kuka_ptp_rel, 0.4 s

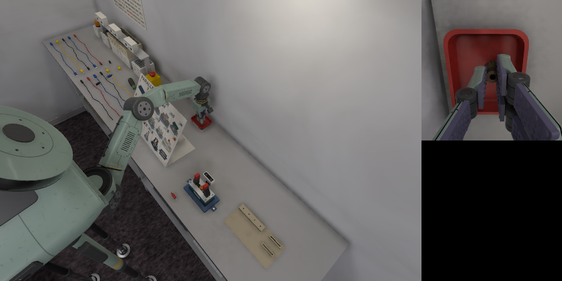R joints -27 119 144 57 33 71 91, 879 117 46, 0 0 -100, -99 11 0, 10. Torso joints 610. Base. Camera 215 -531 1094, 45 39 -81, 68 -73 3

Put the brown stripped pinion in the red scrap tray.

PTP_REL {A1 -0.03, A2 -0.36, A3 -0.06, A4 0.03, A5 0.26, A6 -0.30, A7 -0.10}
GRIP(0.2)
